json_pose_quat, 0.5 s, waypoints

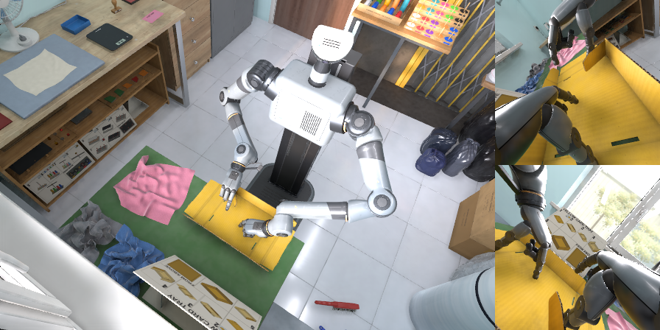R 469 -100 78, 49 7 -87, 86 15 49, 52, tips 16 0 124, 28 93 125, 6 44 75, -13 40 67. L 508 50 14, 1 0 -100, -28 96 0, 71, tips 17 13 122, 29 -106 123, 6 -44 75, -13 -40 67. Base. Camera 959 192 1274, -49 -23 -84, -53 84 8
{"right": {"position": [0.469, -0.100, 0.078], "rotation": [0.170, 0.625, 0.738, 0.191], "gripper": 0.052, "thumb": [0.016, 0.000, 0.124], "index": [0.028, 0.093, 0.125], "middle": [0.006, 0.044, 0.075], "ring": [-0.013, 0.040, 0.067]}, "left": {"position": [0.508, 0.050, 0.014], "rotation": [0.003, -0.142, 0.990, -0.001], "gripper": 0.071, "thumb": [0.017, 0.013, 0.122], "index": [0.029, -0.106, 0.123], "middle": [0.006, -0.044, 0.075], "ring": [-0.013, -0.040, 0.067]}, "base": [0.000, 0.000, 0.000]}

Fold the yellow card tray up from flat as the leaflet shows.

{"right": {"position": [0.517, -0.136, 0.120], "rotation": [0.165, 0.602, 0.756, 0.197], "thumb": [0.017, 0.000, 0.124], "index": [0.027, 0.093, 0.125]}, "left": {"position": [0.505, 0.055, 0.000], "rotation": [-0.001, -0.142, 0.990, 0.012], "gripper": 0.056, "thumb": [0.019, 0.004, 0.125], "index": [0.027, -0.091, 0.127], "ring": [-0.013, -0.041, 0.066]}}
